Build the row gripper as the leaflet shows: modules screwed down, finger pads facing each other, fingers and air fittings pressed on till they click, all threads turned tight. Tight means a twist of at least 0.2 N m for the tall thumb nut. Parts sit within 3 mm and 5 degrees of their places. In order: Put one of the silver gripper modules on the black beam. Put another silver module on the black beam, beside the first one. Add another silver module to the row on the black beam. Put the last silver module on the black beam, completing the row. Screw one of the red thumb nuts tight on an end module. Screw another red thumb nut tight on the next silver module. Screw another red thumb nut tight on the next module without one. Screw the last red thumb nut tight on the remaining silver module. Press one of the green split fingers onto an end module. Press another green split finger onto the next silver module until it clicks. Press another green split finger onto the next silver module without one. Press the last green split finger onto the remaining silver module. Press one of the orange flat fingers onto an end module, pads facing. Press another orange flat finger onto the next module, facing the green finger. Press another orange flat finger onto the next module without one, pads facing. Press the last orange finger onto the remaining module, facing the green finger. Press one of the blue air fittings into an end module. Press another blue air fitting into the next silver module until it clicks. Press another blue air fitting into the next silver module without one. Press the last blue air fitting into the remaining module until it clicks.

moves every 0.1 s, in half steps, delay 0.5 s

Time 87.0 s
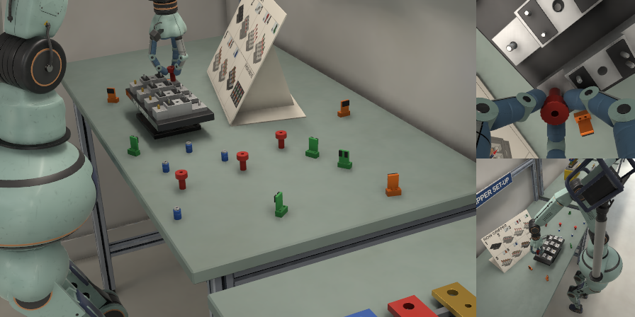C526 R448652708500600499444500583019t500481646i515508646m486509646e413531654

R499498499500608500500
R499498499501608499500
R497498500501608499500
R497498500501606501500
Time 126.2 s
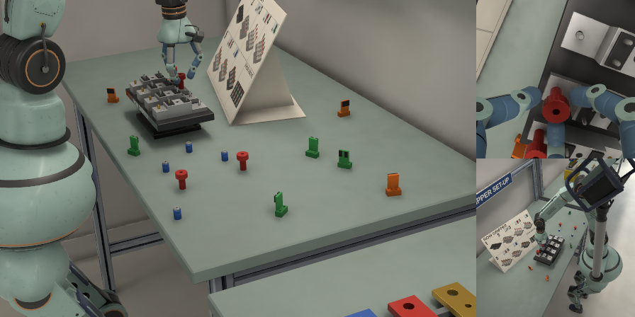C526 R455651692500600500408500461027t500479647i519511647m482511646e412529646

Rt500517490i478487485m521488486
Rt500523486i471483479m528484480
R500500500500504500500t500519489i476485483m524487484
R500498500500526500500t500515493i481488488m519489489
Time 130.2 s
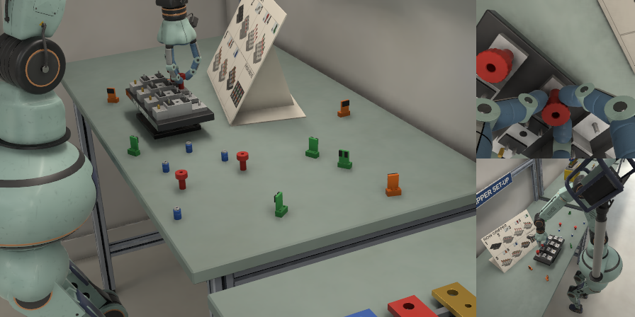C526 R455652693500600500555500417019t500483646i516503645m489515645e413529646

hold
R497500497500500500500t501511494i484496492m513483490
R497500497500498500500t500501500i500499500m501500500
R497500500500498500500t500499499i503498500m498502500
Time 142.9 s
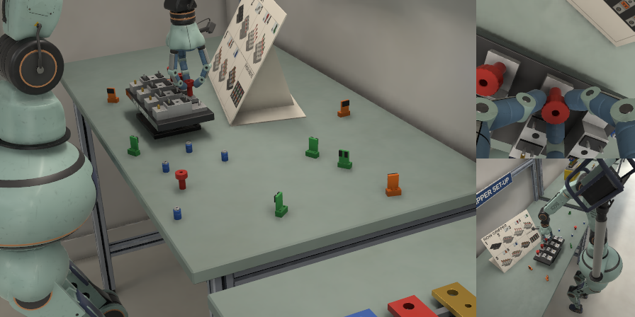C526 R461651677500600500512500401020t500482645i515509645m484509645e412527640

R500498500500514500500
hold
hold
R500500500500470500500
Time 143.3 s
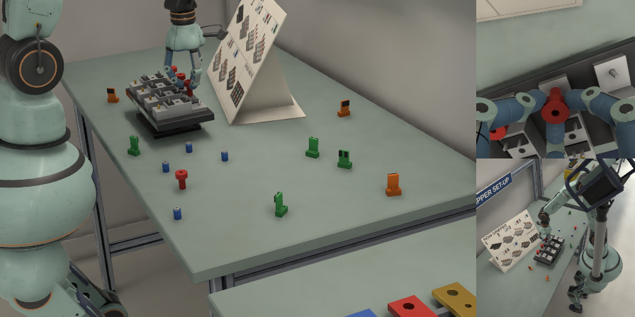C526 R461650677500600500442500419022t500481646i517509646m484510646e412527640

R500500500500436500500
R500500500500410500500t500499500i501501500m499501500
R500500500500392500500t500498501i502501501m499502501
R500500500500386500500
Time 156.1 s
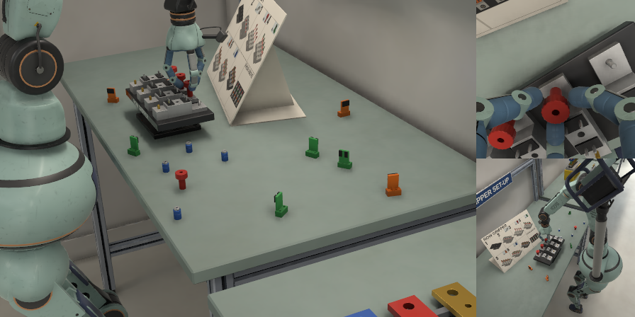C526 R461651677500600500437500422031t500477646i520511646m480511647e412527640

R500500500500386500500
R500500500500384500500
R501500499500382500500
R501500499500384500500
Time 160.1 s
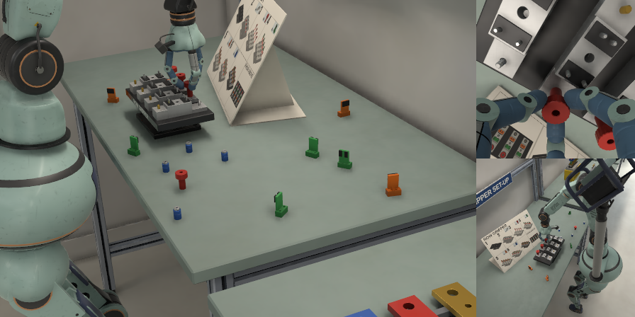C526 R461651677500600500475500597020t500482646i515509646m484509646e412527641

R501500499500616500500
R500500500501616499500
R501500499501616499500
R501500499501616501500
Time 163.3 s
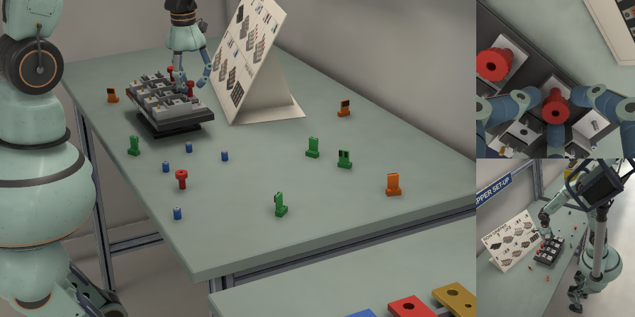C526 R461651677500600500575500433033t500476646i521512647m479512647e412527641

R500500500500382500500
R500500500500382500500
R500500500500382500500
R500500500500382500500
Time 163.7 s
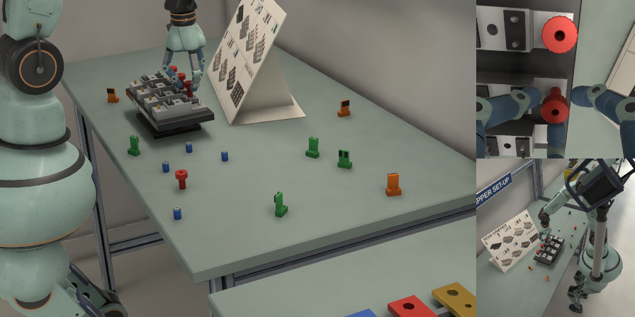C526 R462651677500600500599500516033t500476646i521512647m479512647e412527641

R500500500500380500500
R500500500500382500500
R500500500499382499500
R500500500499382499500
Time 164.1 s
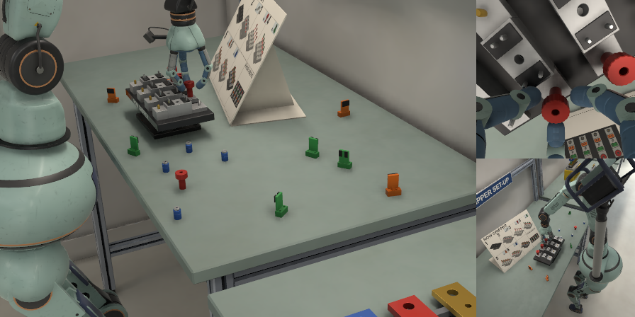C526 R461651677500600500550500586033t500476646i521512647m479512647e412527641

R500500500500382500500
R500500500500380500500
R499502499500386500500t500504500i498497501m504497500
R499502499500402500500
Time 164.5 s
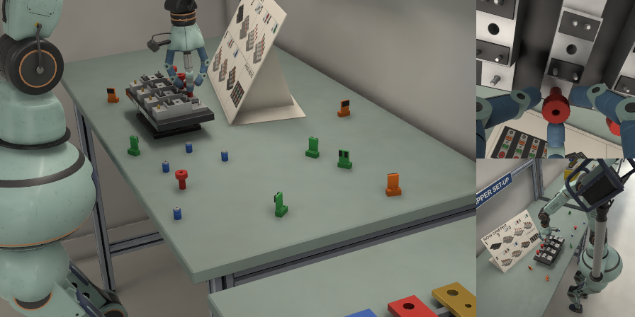C526 R462651677500600500464500593033t500476646i521512647m479512647e412527641

R500502500500422500500t500504500i498497500m504497500
R500502500500456500500t500504500i496497500m505497500
R500502500t500504500i498498500
Rt500499500i499499499m502500499
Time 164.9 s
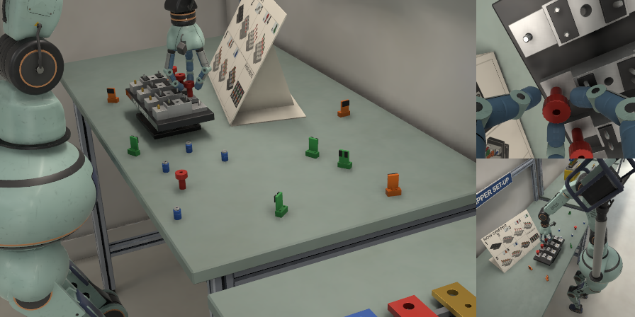C526 R462651677500600500405500532030t500477646i518512646m479512647e412527641

Rt500508496i488493493m512494493
Rt500517491i478487486m522488486
Rt500523487i472483480m529484480
R500500500500504500500t500521488m528485481
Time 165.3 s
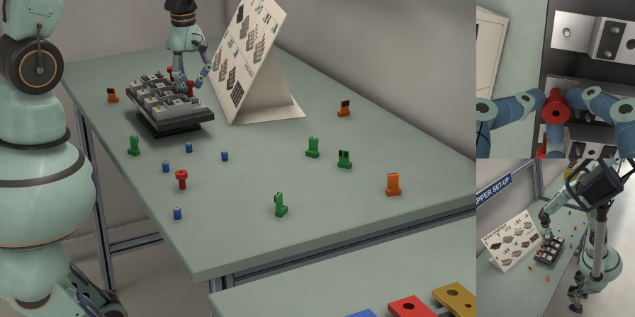C526 R461651677500600500400500496023t500481647i517510647m483509647e412528641

R500500500500524500500
R500500500500550500500
R500500500500578500500i473485481
R501500499500598500500
R501498499500606500500
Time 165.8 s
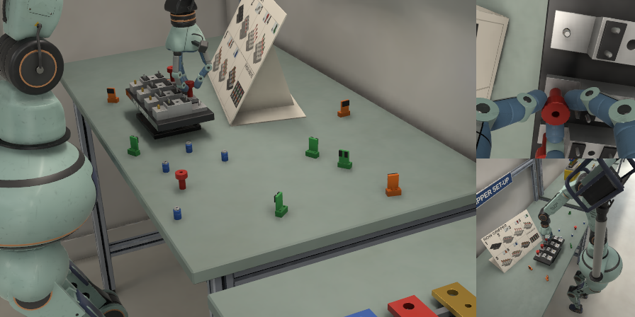C526 R461652677500600500400500496019t500483645i515509646m485508646e413528641

R500498500500606500500t500520489m526483481
R500500500500608500500
R500500500500608500500
R500498500500608500500
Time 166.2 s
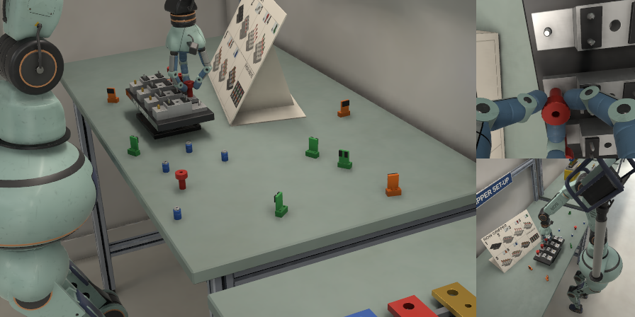C526 R461652677500600500408500540019t500483645i516508646m486509646e413528641

R500498500500608500500
R500500500500608500500
R500498500500608500500
R500498500500608500500
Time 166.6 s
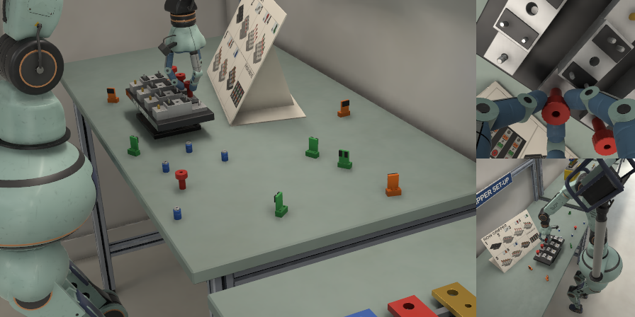C526 R461652677500600500465500594019t500483645i515509646m485509646e412528641

R500500500500606500500
R500498500500608500500
R500498500500608500500
R500498500500608500500
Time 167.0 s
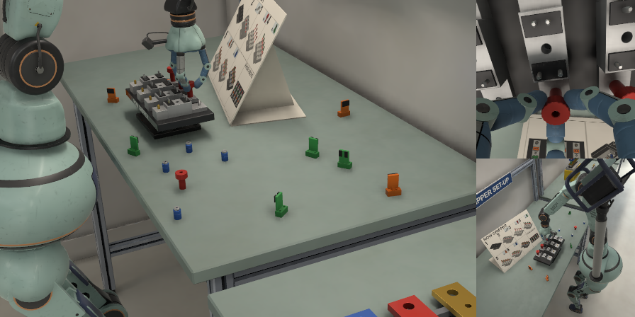C526 R461652677500600500544500590019t500483645i515508646m485509646e412528641

R500498500501604499500
R500498500501588499500
R500498500500570500500i472486481m526483481
R501498501500560500500
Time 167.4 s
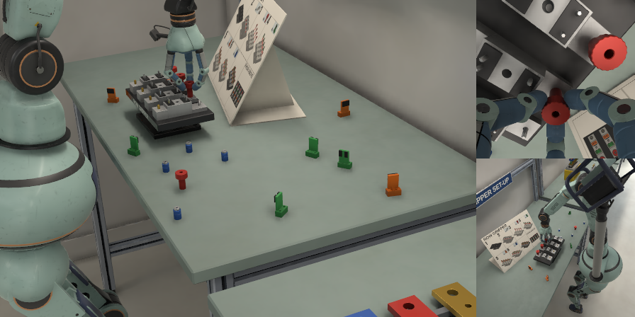C526 R461652677500600500595500530019t500483645i515508646m485509646e412528641

R501498501500558500500
R500498500500558500500
R501498501500558500500i471488481m524481482
R501498501500558500500
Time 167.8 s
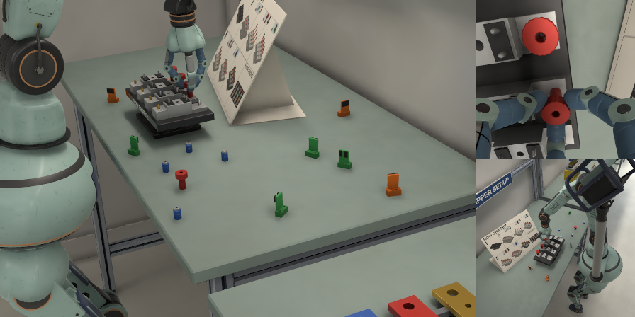C526 R461652677500600500592500461019t500483645i516508646m486509646e412528641

R503498500501558499500
R503498500501544499500i470490481m523479482
R503498500500528500500
R503498500500522500500i468492481m521478482
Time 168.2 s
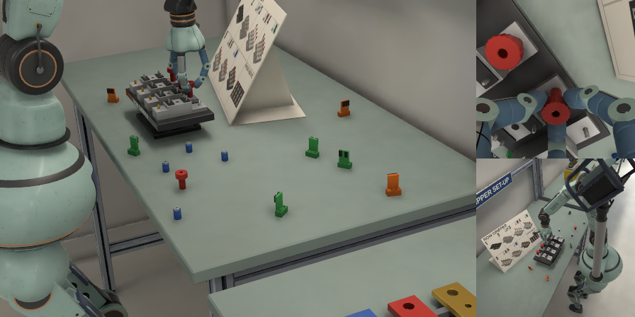C526 R461652677500600500567500426019t500483645i517507646m487510646e412528641

R500500500500500500500
R500500500500490500500i468493481m521477482
hold
Rm521476481
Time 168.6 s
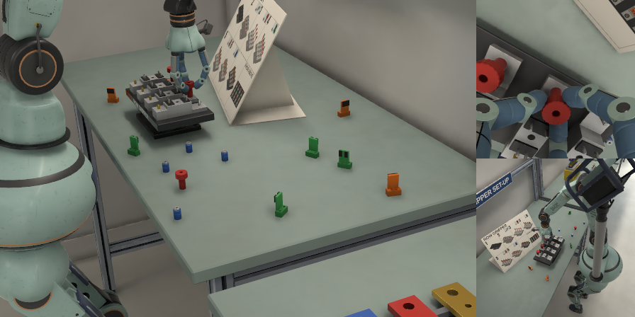C526 R461652677500600500537500407019t500483645i517506646m487511646e412528641

hold
Rt501519490i471490482m522480483
R500500500500500500500t500509496i486496494m510491494
R500500500500498500500t500499500i500501500m500501500
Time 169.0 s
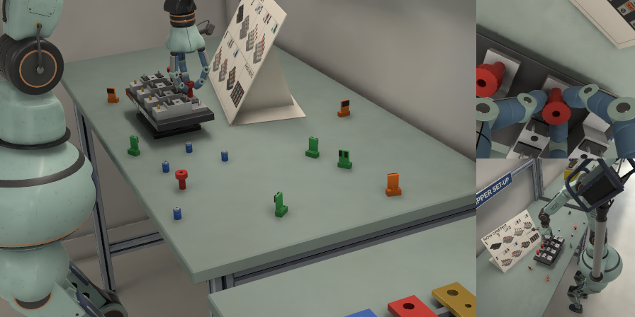C526 R461652677500600500536500407019t500483645i517506646m487511646e412528641

R501500499500498500500t500497500i502502500m498501500
Rt500497500i502502500m497501500
hold
R500500500500500500500
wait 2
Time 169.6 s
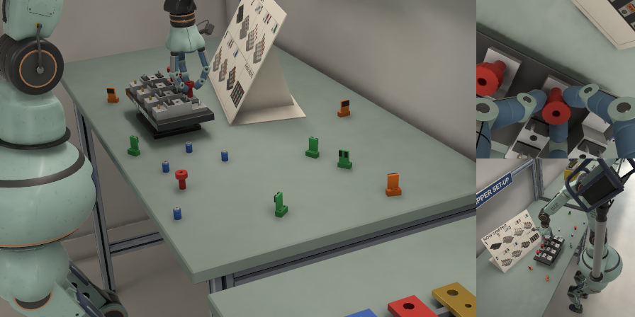C526 R461652677500600500538500407022t500481646i518507646m486512646e412528641

R500482500
R500462497500498500500
R498454480500496500500
R500458460500494500500t500498500i503502500m496501500
R501480435500490500500t500497500i503503500m495501500
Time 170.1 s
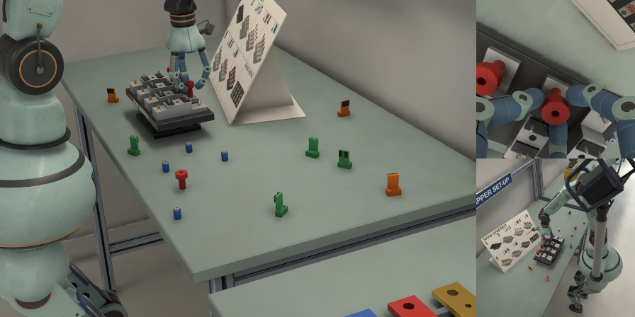C526 R461652677500600500538500407026t500479646i520508646m484513646e412528641

R501506414499486501500t500496500i502504500m495501500
R502520402499482501500t500497501
R500524398500482500500m498500501
R501526395499482499500
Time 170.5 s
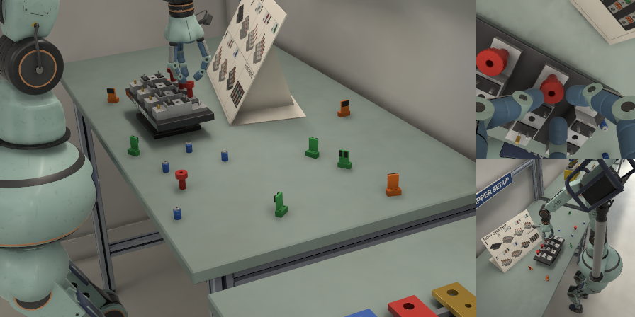C526 R461643673500600500540500409027t500478646i520509646m483513646e406525636

R501526392497482500500
R501526392497482500500
R501526395497482500500
R501526395497482500500
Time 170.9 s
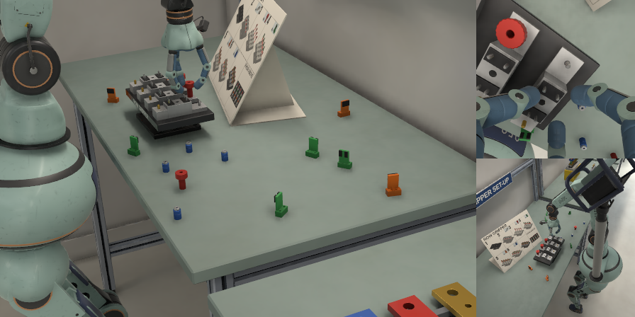C526 R461646653500600501551501414035t500474646i522512646m479513646e403524631

R499528394497482500500
R501528392497480500500
R501526395497482500500
R500524401497484500500
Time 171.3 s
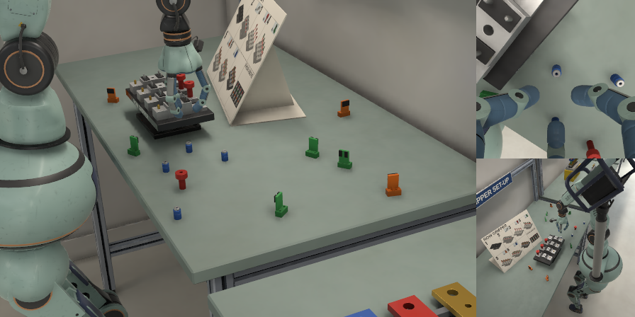C526 R462651630500600501562501422036t500474647i522512646m478513647e405524629

R500524409497484500500
R500522431497488500500
R501518456497492500500
R500510479
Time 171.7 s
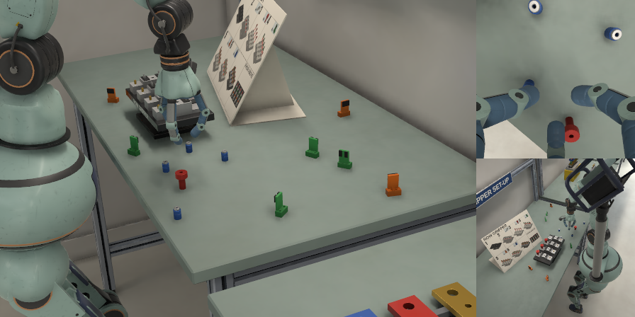C526 R462657607500600501572501431036t500474647i522512646m478513647e412526624

hold
hold
hold
hold
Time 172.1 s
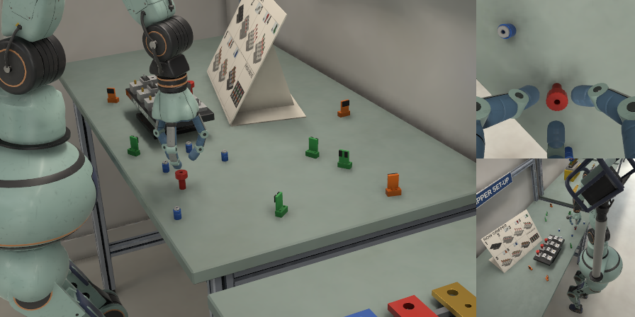C526 R462662592500600501578501438036t500474647i522512646m478513647e419528617

R500516500
R500530500t500506500i495498500m506496500
R500534500t500503500i499500500m502498499
R500528500t500506498i493496498m508495497
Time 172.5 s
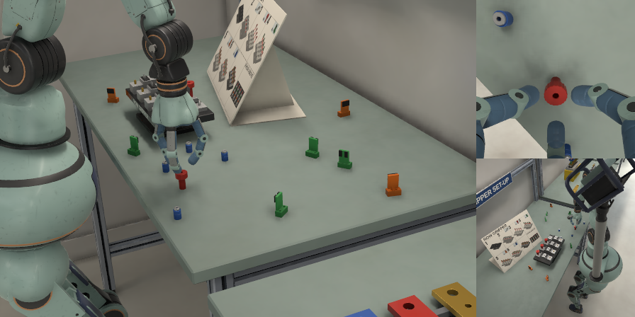C526 R462662591500600500579500438036t500474647i522512646m478513647e419528617

R499516499t500505500i496498500m505497500
Rm503498500
R500500500t500499501i501500501m499501501
Rt500504497i493496496m506497496
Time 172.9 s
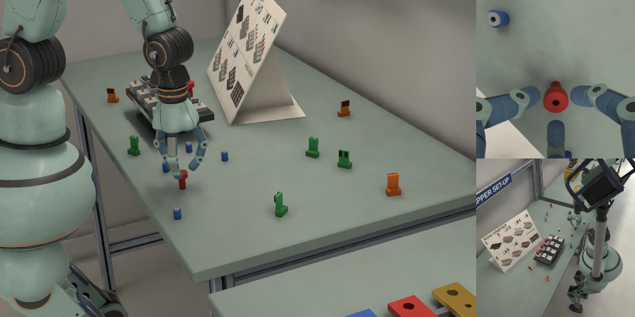C526 R462667591500600500579500438029t500478647i520512646m481511647e423530615

Rt500509494i487492492m513493492
Rt500512494i484491491m516491491
hold
Rm514492492
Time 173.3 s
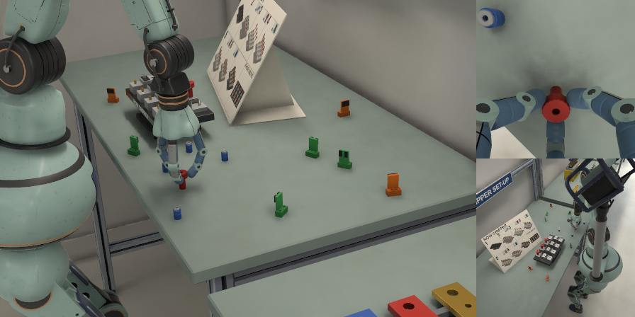C526 R461669591500600500579500438024t500481647i518510647m483510647e425531614

hold
hold
R501480501500498500500
R501462504500492500500
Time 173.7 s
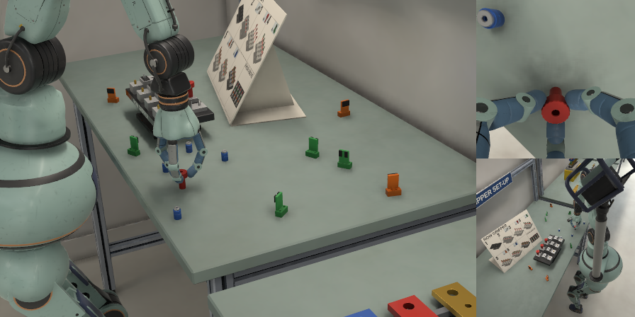C526 R462669591500600500579500438020t500482645i516509645m485509645e425531614

R499452514500478500500
R500454524500462500500
R504466534500446500500
R505478541500434500500
R504486544500430500500
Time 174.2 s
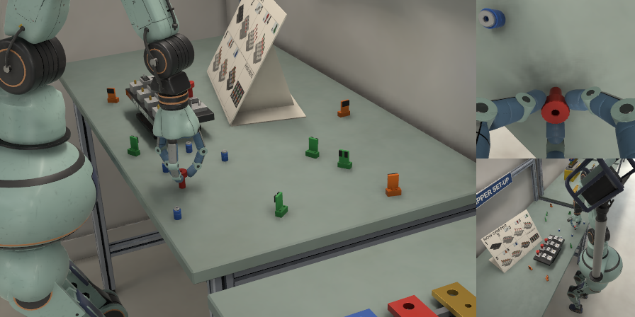C526 R462666592500600500579500439020t500482645i516509645m485508645e421530616

R504488544500430500500
R503490543501430501500
R503490543501428501500
R504490544500428500500
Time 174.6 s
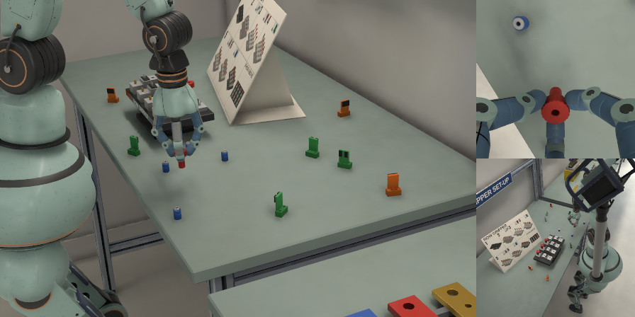C526 R462658597500600500595500468020t500482645i516509645m485508645e414526621

R504492544500430500500
R504490544500430500500
R506490543500430500500
R504490544501430501500
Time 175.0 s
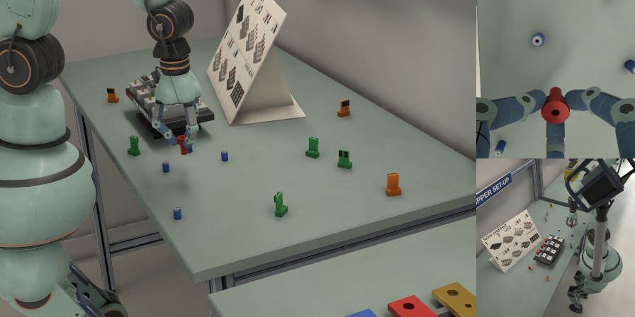C526 R463655607500600500598500521020t500482645i516509645m485508645e410525625

R504490544501428501500
R504490544501428499500
R504490544501428499500
R503490543500430500500
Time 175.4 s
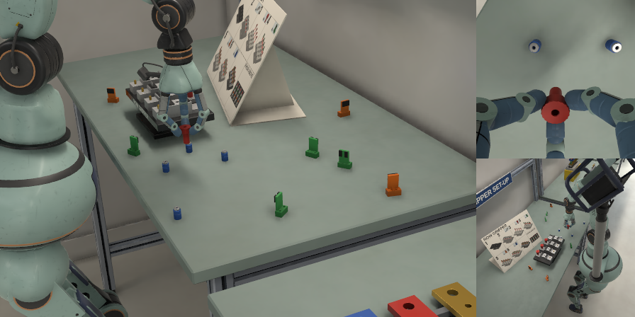C526 R464653616501600499573500568020t500482645i516509645m485508645e408525627

R503490543500430500500
R504490544500430500500
R504490544500430500500
R504490544500428500500
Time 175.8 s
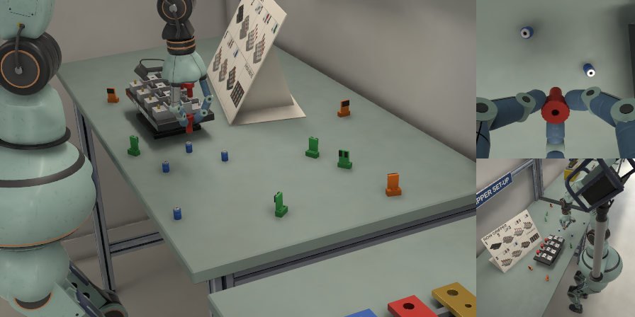C526 R465651626501600500527500596020t500482645i516509645m485508645e406524628

R503492543501428501500
R504492544501430501500
R504490544500430500500
R503490543500428500500
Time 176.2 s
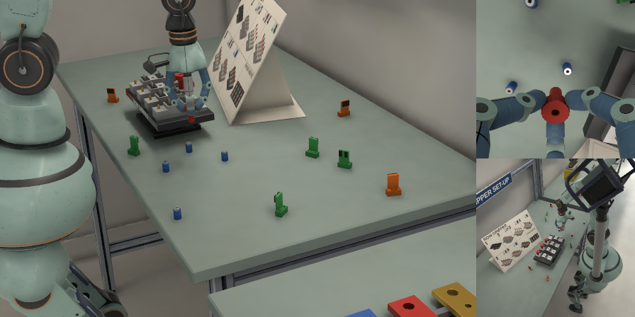C526 R466649636501600499474501597020t500482645i516509645m485508645e405524630

R503490543500430500500
R504490544500430500500
R504490544500430500500
R505492541500434500500
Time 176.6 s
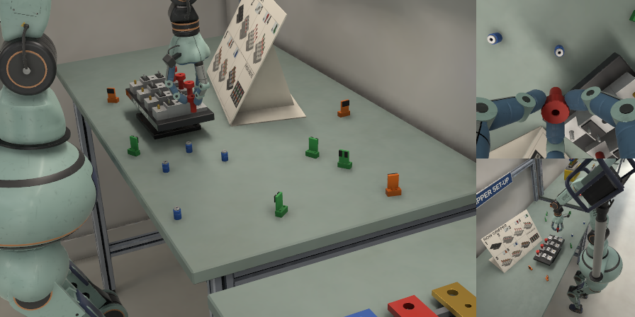C526 R466647645500600500428501570020t500482645i516509645m485508645e405524631

R502496536501442501500
R501502526501456501500
R502508517501472499500
R501508507501486499500
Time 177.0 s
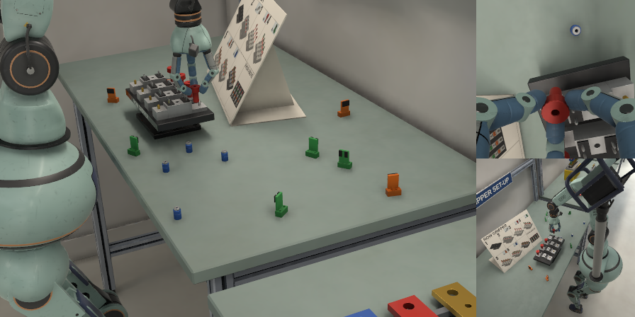C526 R467645655501600499403501523020t500482645i516509645m485508645e406525633

Ri487491493
hold
hold
R500502500
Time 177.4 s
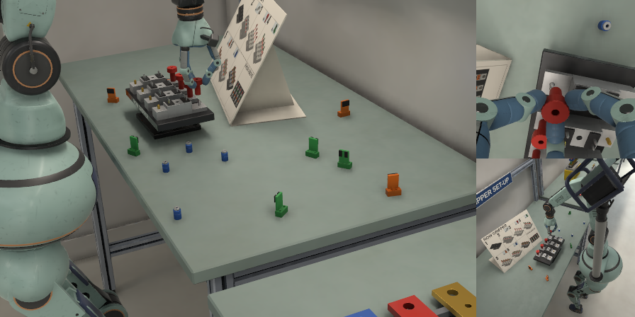C526 R468644661500600500401500484020t500482645i516509645m485508645e408525634

R501506501
R500508503
R499510501499500499500
R497510500
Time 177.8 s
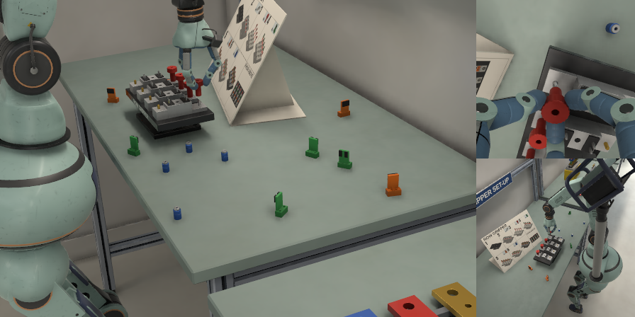C526 R468645662501600500402501481020t500481645i516509645m485508645e408525634

R500510500
R500510500
R500510500
R500510500
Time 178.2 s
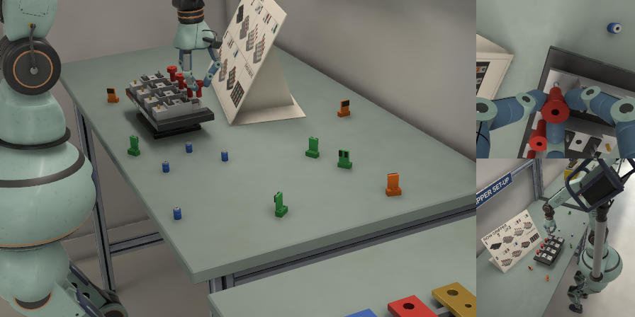C526 R468646662501600500402501481020t500481645i516509645m485508645e409526635

R500510500
R500508500
hold
hold
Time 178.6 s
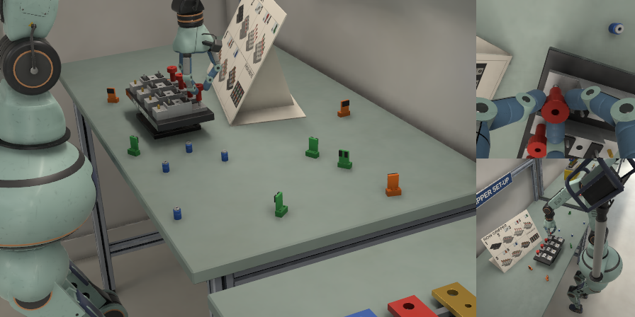C526 R468649662502600500402501481020t500481645i516509645m485508645e410526636

R500502500500530500500
R500500500501564499500
R499500499501590499500i486493492m513492493
R499500499503608500500
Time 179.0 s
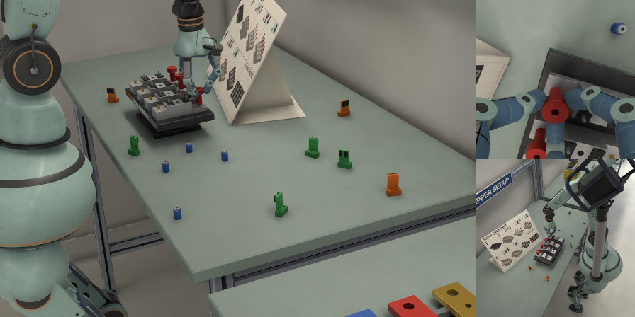C526 R468650662502600500402501481020t500481645i516509645m485508645e411526636

R499500499503616500500
R500500497503616500500
R500500500501616501500
R500500500501616501500
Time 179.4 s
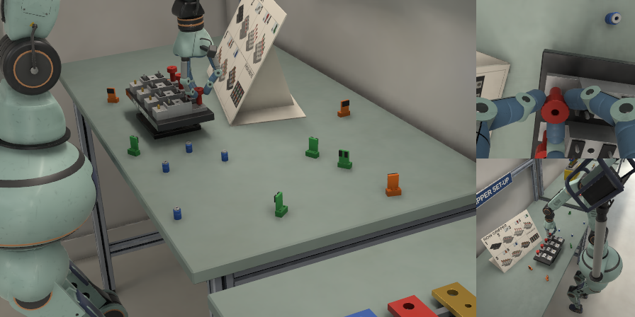C526 R468650662502600500401502512020t500481645i516508645m485509645e411526636

R499500499503616500500
R499498499503616500500
R499498499501616501500
R499500499501616501500
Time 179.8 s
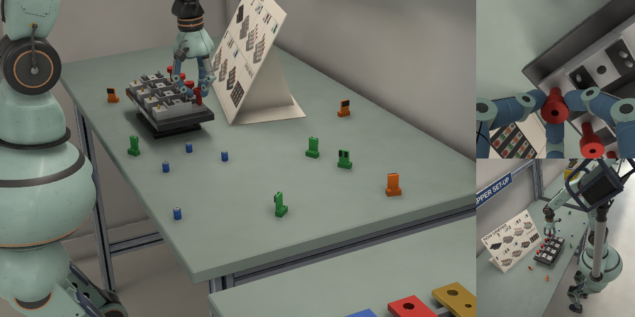C526 R468650662502600500445501583020t500482645i515509645m484508645e412526636

R499498499501616499500
R499498499501616499500
R500498500503618500500
R500498500501618501500
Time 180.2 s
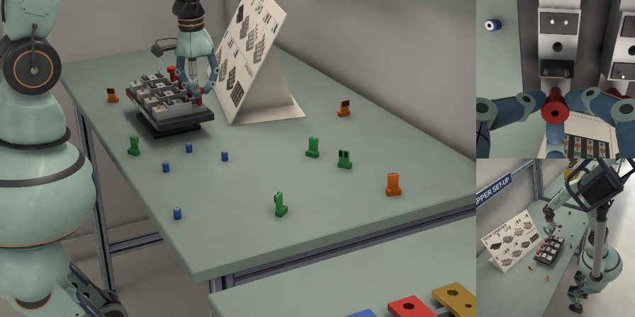C526 R468650662501600500528500596020t500482645i515509645m484509645e412527636

R500498500501616501500
R500498500501616499500
R500498500501616499500
R500498500501616499500
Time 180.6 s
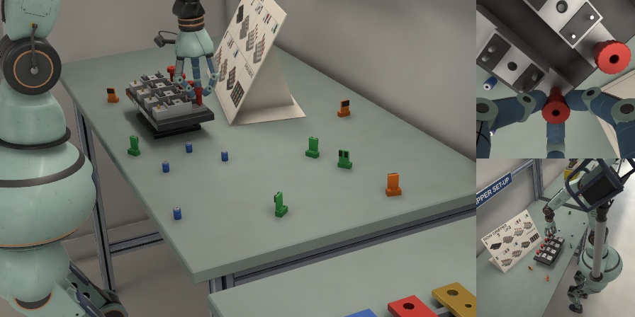C526 R468650662501600500592499540020t500482645i516510645m485509645e412527636

R500498500501618501500
R500496500501616501500
R501496499500616500500
R501496499500616500500
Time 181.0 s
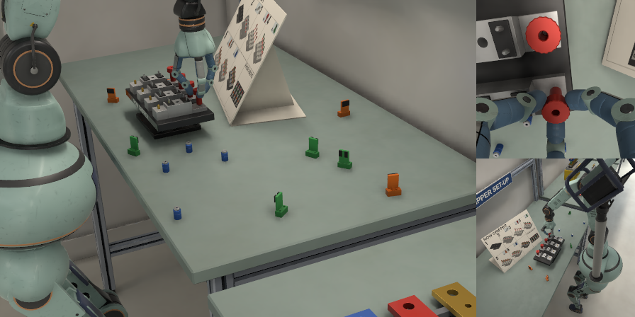C526 R468650662501600500589499455020t500482645i516509645m485509645e412527636

R500496500501618499500t500512494i486493493m514492492
R501496499500614500500t500509496i490495495m511494494
R501496499500598500500t500503499i496498499m504498499
R501496499500578500500t500499500i501500500m499500500
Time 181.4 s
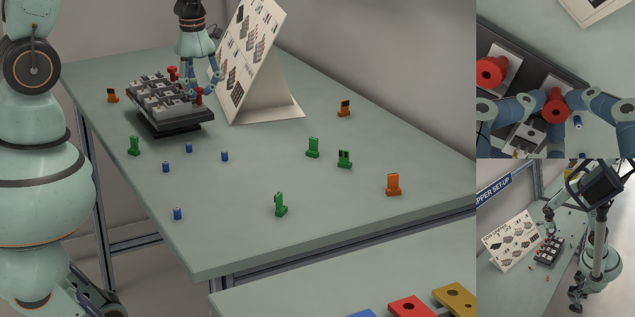C526 R468650662500600500523500403020t500482645i516509645m485509645e412527636

R501496499500544500500t500497500i503501500m498501500
R500498500
R500500500
Ri500500499
